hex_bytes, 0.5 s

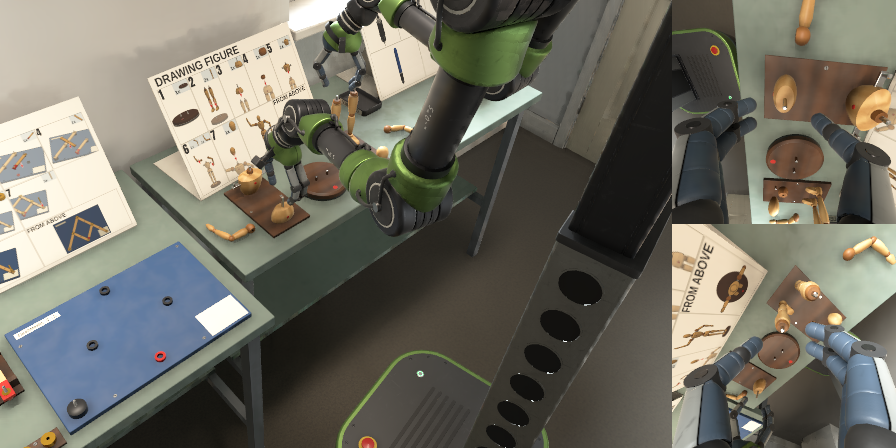R 57 784 1299, 0 100 0, 100 0 -2, 46, tips 0 -32 145, 12 31 146, -12 31 146. L -60 893 1022, 1 100 0, -69 1 73, 58, tips 0 38 145, 12 -37 147, -12 -37 147. Base. Camera 990, 4 70 72, 100 -6 0

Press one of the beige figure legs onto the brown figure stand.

7F8800955800800800A2A8008008008008008008008008007F9803950800800800886800800800800800800800800800800800800
